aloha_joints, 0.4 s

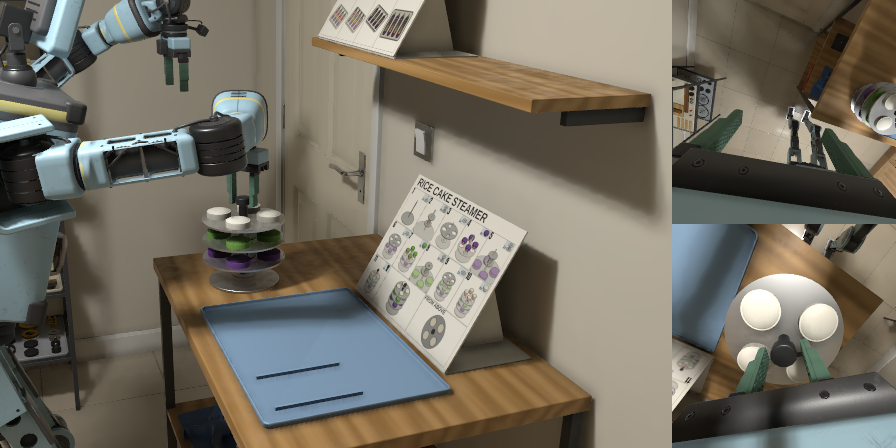R joints 114 26 -92 91 -82 92 -150, 495 -103 198, 0 0 -100, -59 81 0, 44. L joints 134 45 -88 81 -72 115 -139, 481 310 403, 0 0 -100, 0 -100 0, 110. Torso joints 485. Base. Camera -163 -1718 725, 46 83 -32, 88 -48 2
[2.345, 0.787, -1.539, 1.416, -1.252, 2.005, -2.434, 1.00, 1.986, 0.450, -1.604, 1.592, -1.437, 1.601, -2.625, 0.40, 0.485, 0.000, 0.000, 0.000]

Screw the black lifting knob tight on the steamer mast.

[2.346, 0.786, -1.539, 1.416, -1.252, 2.005, -2.434, 1.00, 1.984, 0.450, -1.605, 1.593, -1.439, 1.600, -2.623, 0.24, 0.485, 0.000, 0.000, 0.000]
